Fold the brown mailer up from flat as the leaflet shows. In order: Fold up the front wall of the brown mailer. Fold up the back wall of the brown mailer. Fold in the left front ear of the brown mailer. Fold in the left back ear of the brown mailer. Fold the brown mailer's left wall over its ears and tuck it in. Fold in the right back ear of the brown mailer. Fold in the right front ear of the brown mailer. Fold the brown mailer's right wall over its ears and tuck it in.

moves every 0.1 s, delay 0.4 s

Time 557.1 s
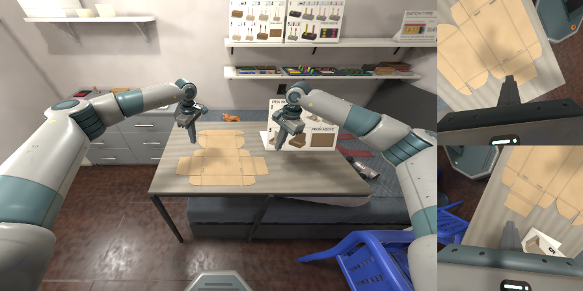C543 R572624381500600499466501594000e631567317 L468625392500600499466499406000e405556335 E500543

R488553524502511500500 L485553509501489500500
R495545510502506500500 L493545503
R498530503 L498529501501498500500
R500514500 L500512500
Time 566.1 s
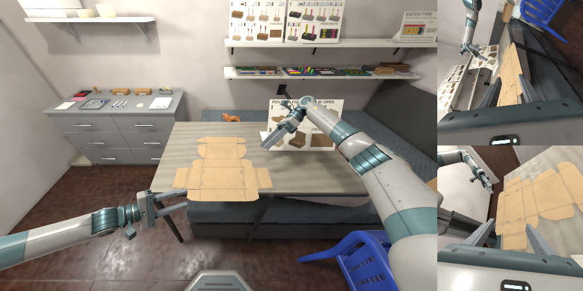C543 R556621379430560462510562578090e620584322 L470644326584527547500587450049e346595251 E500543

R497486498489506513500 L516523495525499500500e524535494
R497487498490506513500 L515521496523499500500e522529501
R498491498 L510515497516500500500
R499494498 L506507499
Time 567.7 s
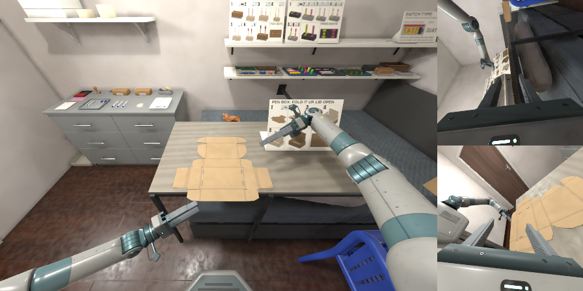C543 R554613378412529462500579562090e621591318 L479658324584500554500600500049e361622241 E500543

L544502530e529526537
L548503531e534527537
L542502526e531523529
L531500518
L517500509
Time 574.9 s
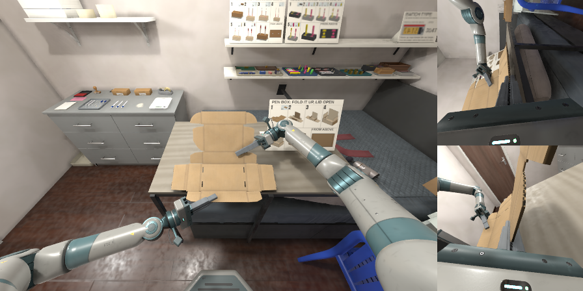C543 R524634379412539472499558581003e611604318 L500653332584512552500597477002e368625263 E500543

R500510507508500501500 L500498516474500501500e504447556
R500510508507500501500 L500498517474500501500
R500511507508500501500 L500498517474500501500
R499510507508500500500 L500498517474499501500
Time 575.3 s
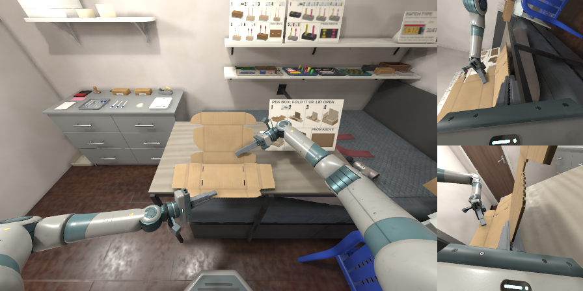C543 R523636382412541474500553585003e610605318 L500652335584524548501588453002e365610280 E500543

R499510507508500500500 L500498517474499500500
R499510506507500500500 L500499516474499500500
R500510504508500500500 L500499515474499501500
R500510501508500501500 L500499512474500501500
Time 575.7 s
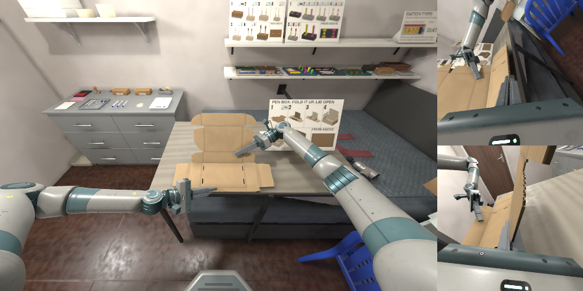C543 R524640385412542478499545589003e608605318 L500651340585537538500571429002e366594296 E500543

R500510498508500501500 L500500510474500501500
R500510496508500501500 L500500509474500501500
R500508496509500500500 L500500508476499500500
R500505495511500500500 L500500508477499500500
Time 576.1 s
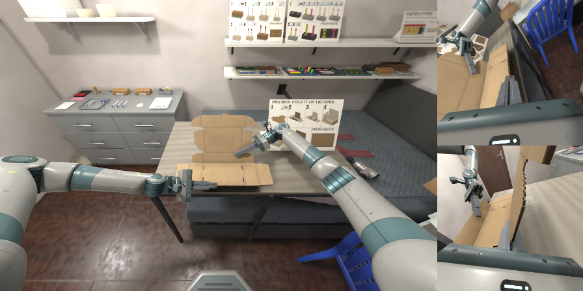C543 R523643387412544481499538593003e607606318 L500651345585547526501547412002e370580308 E500543

R499502495510500501500 L500501506482499500500
R500502496507500500500 L500500504
L500500502495500500533
hold
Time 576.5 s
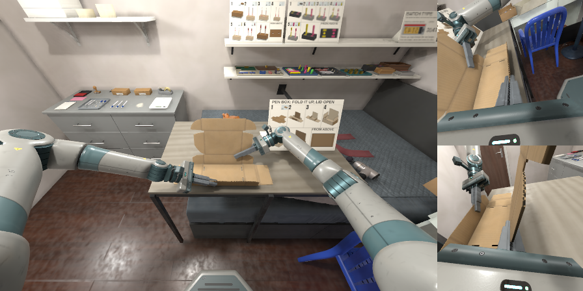C543 R524647387412546485499529596003e609609315 L499650348585552511501520402002e377566317 E500543

hold
hold
L500495508501499500500
L499488520
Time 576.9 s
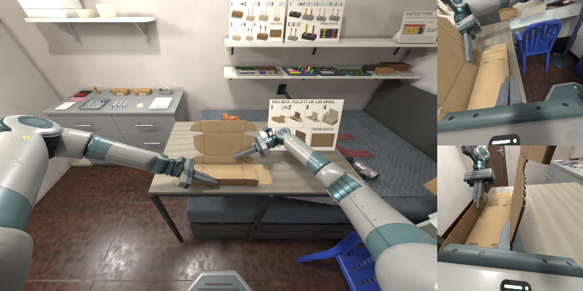C543 R523647386412546489499522598003e611610313 L499651349585553503501504400011e382561322 E500543

L499486528
L500491528e514487510
L500500523e514497509
R499503495 L501505520
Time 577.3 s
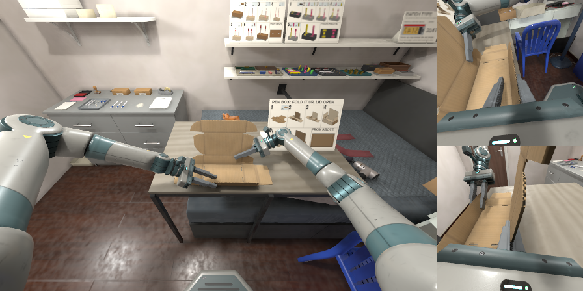C543 R524647386412546490500521598003e612610313 L499651350585553502501503400035e382560322 E500543

L501508518
L501511516
L501510514
hold
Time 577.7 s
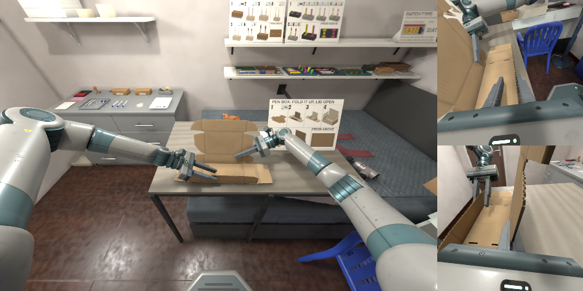C543 R524647387412546492502520598003e613610313 L499647357585553502500503400036e385556325 E500543

L500504507
hold
hold
hold
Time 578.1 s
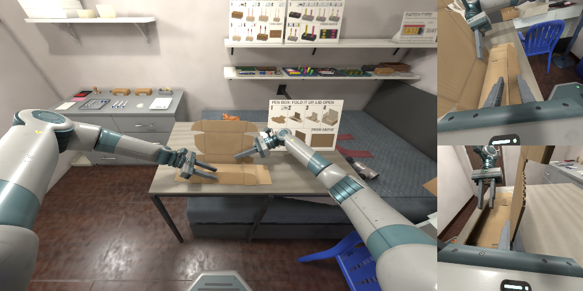C543 R524648387412546492502520598003e613611312 L499651361585553501500502400036e388559326 E500543

hold
L499492486
L497484469501499501500
L492479456499499503500
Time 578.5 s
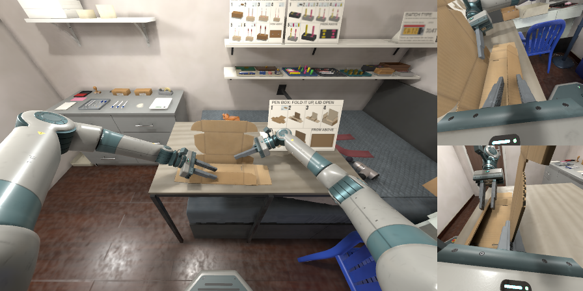C543 R524648387412547492502520598003e613611312 L499652362585553501500502400036e388560326 E500543

L485479455498500504500
L475475466497500503500
L465473478e478463482
L455476484e473467476
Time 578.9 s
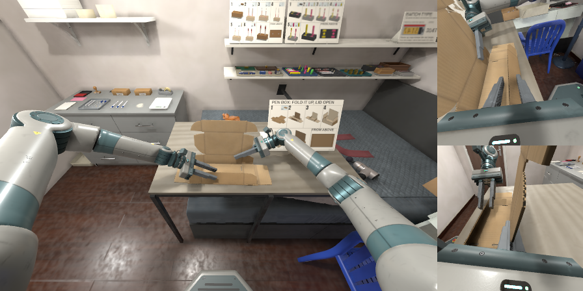C543 R524648387412547491501520598003e612610312 L499650358585553502501503400035e386559324 E500543

L449484484500501501465e469476471
L448495479e464491466
L451506477500501500500e464507465
L463525481e470528472
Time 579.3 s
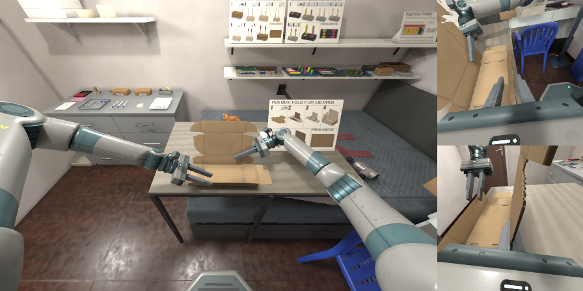C543 R524648386412547490499521598003e612610313 L492642347583556502502501400035e378549319 E500543

L477541489e483544485
L489547499
L496542506
L500521515
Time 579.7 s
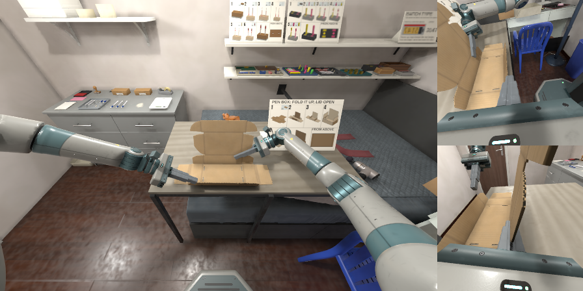C543 R524647386412547490499521598003e612610313 L476639341583556502501501400000e366543308 E500543

L501502522
L500490527e508497509
L499489530e509498509
L502493531
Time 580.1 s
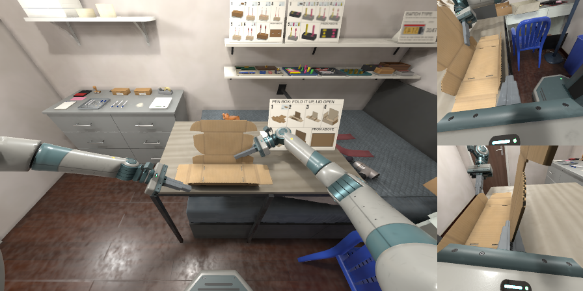C543 R524646386412547489499521598003e612610313 L470651339583556501501500400000e362556304 E500543

L506496531
L512499529
L518499525
L524498520
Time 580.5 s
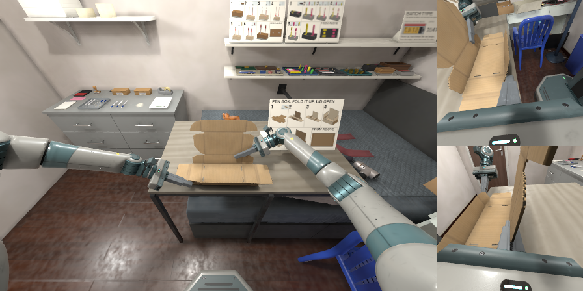C543 R524646386412547490500521598003e612610313 L470652347583556501501500400000e364557307 E500543

L528498513
L527499507
L525499502
L522499497
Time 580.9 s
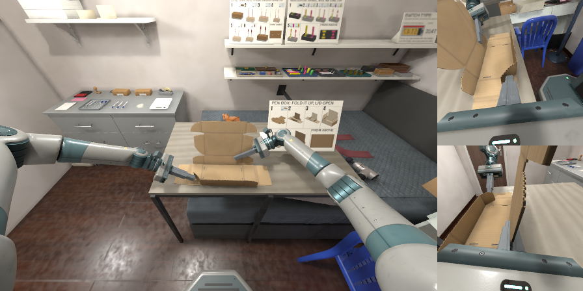C543 R524649386412547491501521598003e612611313 L473653357583556500500500400000e370560312 E500543

L517497495
L501487500
L481476508e493480496
L462473517500499499500
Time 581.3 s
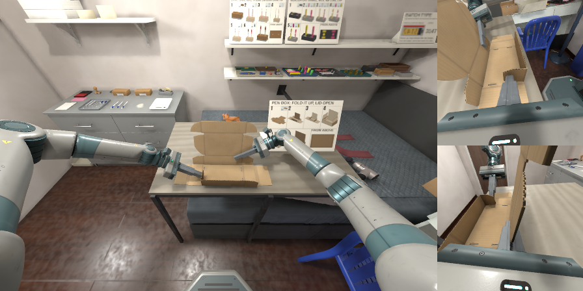C543 R524648386412546490500521598003e612611313 L481653360583556500500500400000e375561317 E500543

L452477522500500497500
L448486525500500495500e480512482
L449493529500500495500e486520487
L459500538500500496500
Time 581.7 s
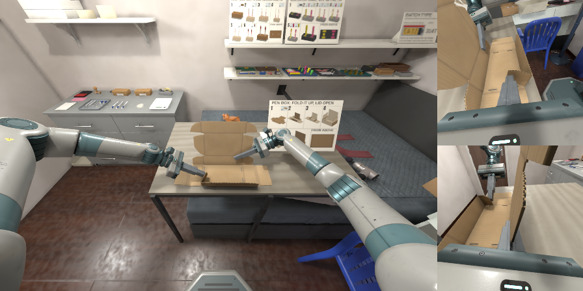C543 R523648386412546489499521598003e611610313 L483650360583556501501500400000e376558317 E500543

L473504547500500497500
L491510553
L505515552
L522522540e546528531
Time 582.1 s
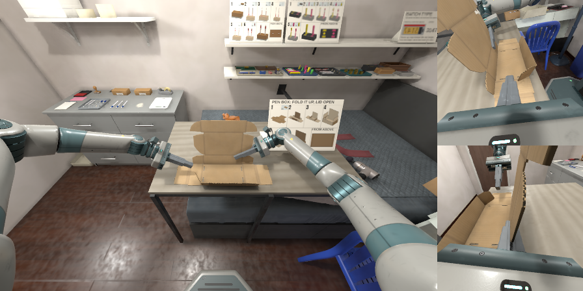C543 R524647386412547489499521598003e612610313 L467643368585553501501500400000e369557312 E500543

L534526523e541525525
L531520504
L519510490
L505500480
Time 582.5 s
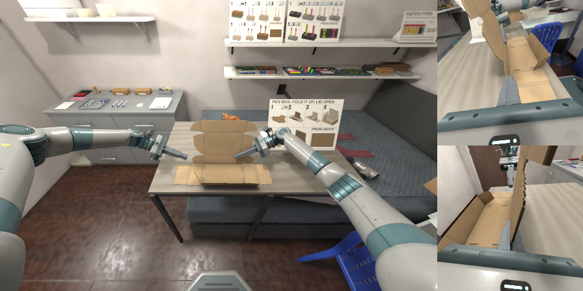C543 R524647386412547489499521598003e612610313 L460645384587550500500500400000e376564317 E500543

L500495473
L504494468
L513492467
L523493470
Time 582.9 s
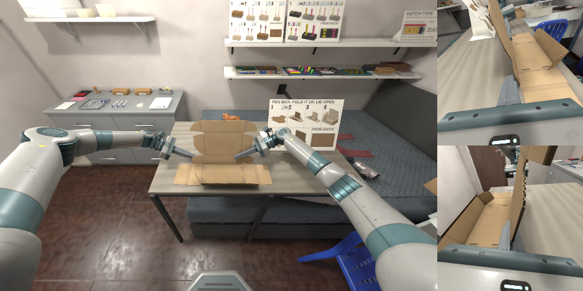C543 R523647386412546489499521598003e612610313 L469652389587550500501500400000e385570322 E500543

L531494476e502494502
L533496484e510497508
L531498492e515500511
L527500499e517503512
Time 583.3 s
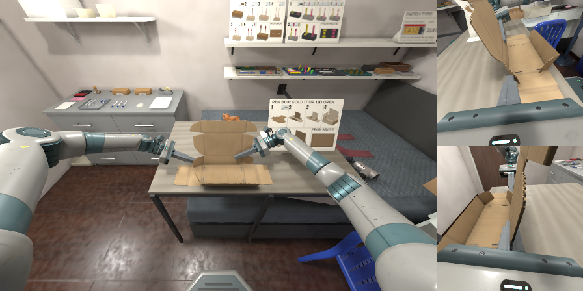C543 R524647386412546488498521598003e612610313 L471651380586550501501500400000e378567318 E500543

L525501504
L523502508
L520502511
L515502512
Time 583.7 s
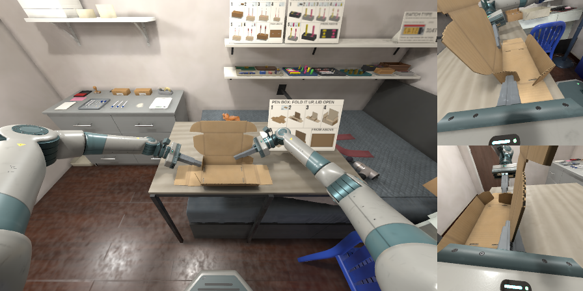C543 R523647386412546488498521598003e611610313 L480650375586550501501500400000e379565319 E500543

L509500507
L497493489
L484485470
L468478463500500498500
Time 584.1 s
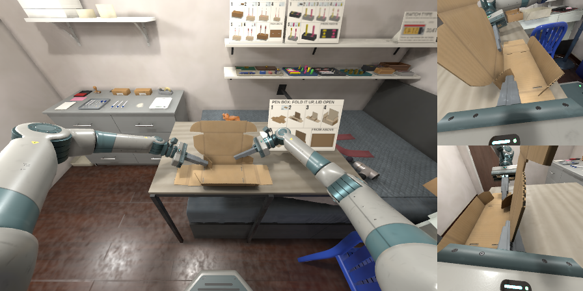C543 R524647386412547489499521598003e612610313 L488650377586550501501500400000e384567323 E500543

L457475465500500497500e455483467
L448479473500500497500e458487466
L444484479500500498540e463489468
R501502498501500502500 L440491483500501498540e467494468
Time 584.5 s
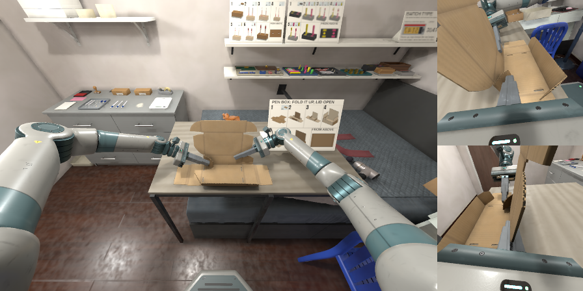C543 R523647386412546489499521598003e611610313 L488649375586550501501500400000e383566322 E500543

R502501497501500504500 L439495485500501499540
R503499497502500506500 L438502484500501499540
R503497497502500507500 L440510482500500500540
R503497497502500507500 L442517478499500500540
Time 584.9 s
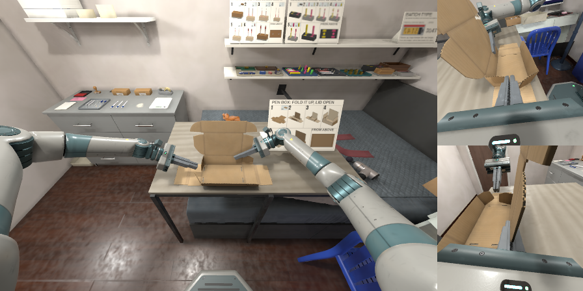C543 R524647386412547489499521598003e612610313 L473643366588548502502500400018e369561311 E500543

R503496497502500507500 L447522476499500500530
R503496497502501508500 L458529477
R503497497501501508500 L472533480
R502498498 L486526487
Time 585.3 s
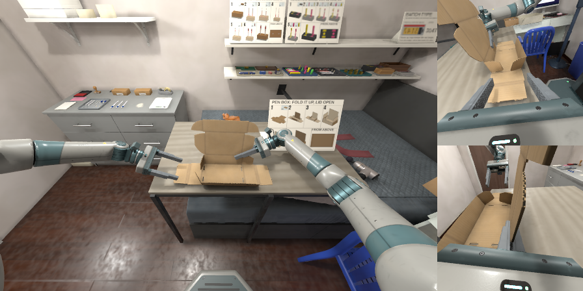C543 R524647386410543490498519598003e612611312 L453643361588547502501501400098e359560300 E500543

L495515493
R501501498500500503500
hold
hold
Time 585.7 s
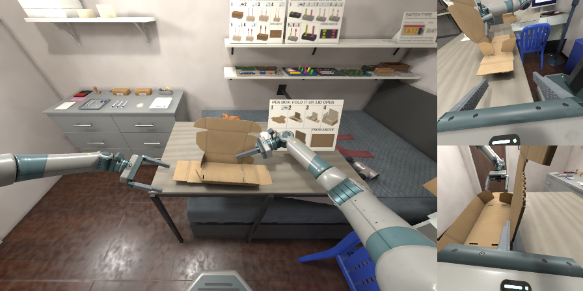C543 R525645386408537491497517598003e613613311 L438651353588547501502500400128e354565291 E500543

hold
hold
hold
hold
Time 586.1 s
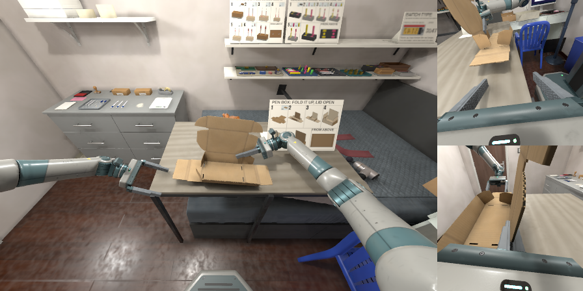C543 R525644386407536491497518598003e612613310 L436655352588547501502500400128e353568291 E500543

L502498499
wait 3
L520500501500501500500
L539500502
L557500502
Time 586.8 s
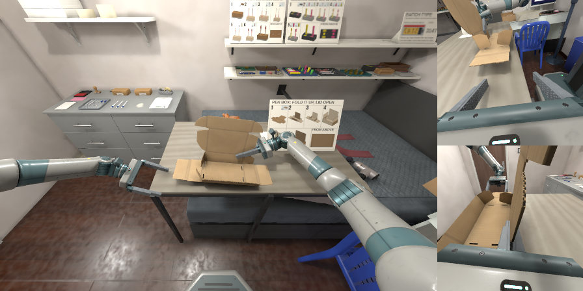C543 R525644386407535491497518598003e612613310 L437655352588547501501500400128e353568291 E500543

L560498501
L546487500
L529476499501500501500
R499503498501500500500 L515470499501500502500e501477506
R498504498501500499500 L511472498501500504500
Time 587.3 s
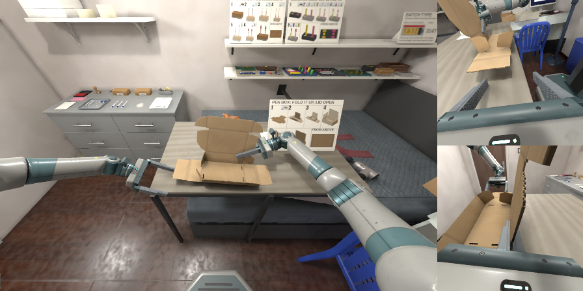C543 R526644386407536491497518598003e613613310 L446655353588547500500500400128e356569294 E500543

R498505498501500497500 L513477498500500507500
R497506498500500496500e498500501 L516480499500500510500e509468514
R497507498501500495500e500498502 L519482499500501514500e514464519
R497508498502500494500 L520484499500501517500e521458524
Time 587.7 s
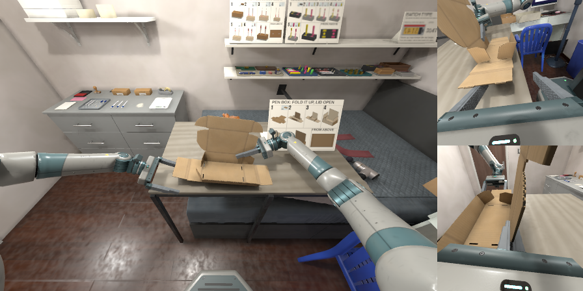C543 R525644386407535491497518598003e612613310 L458650353588548501501500400128e358566298 E500543

R497507497504501494500 L521484498500501520500e528448528
R497506496506501495500 L522483498500500522500e539438533
R498505496507500497500 L523479499501500524500e553426536
R498504495506500498500 L524477499501500525500e564421535
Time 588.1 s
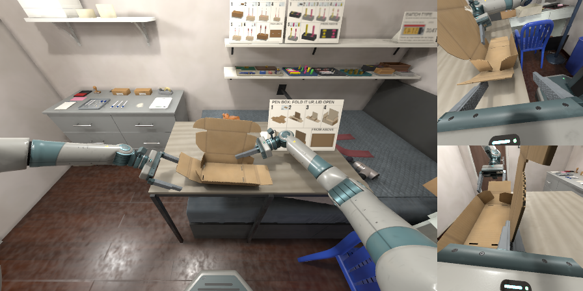C543 R525645386409540491497517598003e613612311 L462643353583556501501500400128e360555301 E500543

R498504495506500499500 L526475499501501525500e577418532
R499504495507500499500 L526477499501500525500e583425527
R499504495507500500500 L524486499503499522500e577442521
R499504495508500500500 L521496499506497520500e567461517
